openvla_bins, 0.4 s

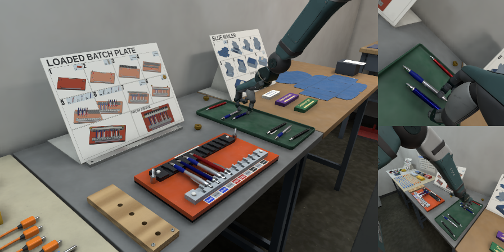R 211 -64 1168, -2 89 45, -67 -35 66, 15, tips 15 25 124, 15 68 126, 7 44 75. Base. Camera 460, 5 -90 -42

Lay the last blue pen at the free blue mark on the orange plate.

129 137 131 128 129 128 40 128 128 128 128 128 128 128 128 128 128 128 128
